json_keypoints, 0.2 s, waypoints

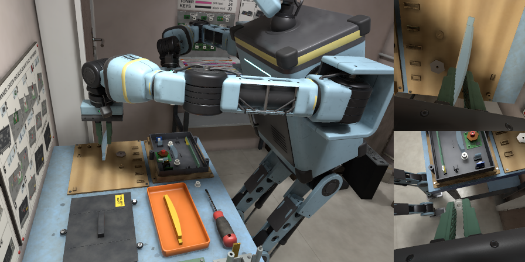R 360 -211 970, 2 58 -82, 100 -3 1, 12. L 607 -32 931, 0 0 -100, 99 -12 0, 14. Base. Camera 599 758 1399, -30 -82 -48, -95 29 9
{"right": {"points": [357.2, -280.5, 1068.3, 344.2, -210.7, 970.2, 376.1, -211.6, 970.5]}, "left": {"points": [606.3, -32.0, 1050.5, 623.3, -34.3, 930.6, 589.7, -30.1, 930.5]}, "base": [0.0, 0.0, 0.000]}

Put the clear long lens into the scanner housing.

{"right": {"points": [357.2, -280.3, 1068.2, 350.1, -210.8, 970.1, 370.1, -211.4, 970.3]}, "left": {"points": [580.1, -29.7, 1059.5, 589.2, -34.3, 939.5, 571.0, -25.5, 939.5]}, "base": [0.0, -0.1, 0.000]}
